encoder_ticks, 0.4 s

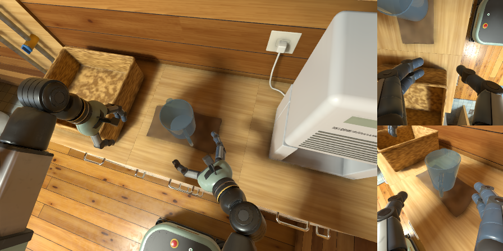R joints 5 74 23 65 -52 3, 613 -46 142, 57 66 -49, 76 -65 0, 124, tips 0 -71 145, 12 70 147, -12 70 147. L joints 4 96 113 1 -90 -4, 602 204 191, 9 -1 -100, -100 0 -9, 60, tips 0 39 145, 12 -38 146, -12 -38 146. Torso joints 672. Camera 494 -148 705, 31 24 -92, 29 -94 -15
2105,2895,23,2783,1460,2085,124,0,-71,145,12,70,147,-12,70,147,2091,3136,113,2055,1019,2007,60,0,39,145,12,-38,146,-12,-38,146,672

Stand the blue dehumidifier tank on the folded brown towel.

2108,2900,22,2770,1450,2092,124,0,-71,145,12,69,147,-12,69,147,2091,3136,113,2055,1019,2007,61,0,39,145,12,-38,146,-12,-38,146,672
